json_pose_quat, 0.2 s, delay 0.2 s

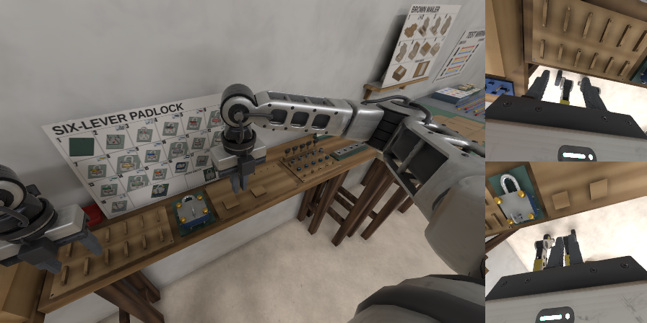R 402 -159 149, 0 0 -100, 4 -100 0, 11. L 412 207 92, 0 0 -100, 6 -100 0, 61. Base. Camera 117 -36 488, 70 -32 -64, -42 -91 0
{"right": {"position": [0.402, -0.159, 0.149], "rotation": [0.002, -1.000, -0.019, -0.002], "gripper": 0.011}, "left": {"position": [0.412, 0.207, 0.092], "rotation": [0.000, -1.000, -0.030, 0.001], "gripper": 0.061}, "base": [0.000, 0.000, 0.000]}

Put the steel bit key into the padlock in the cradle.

{"right": {"position": [0.401, -0.162, 0.150], "rotation": [0.001, -1.000, -0.019, 0.000]}}
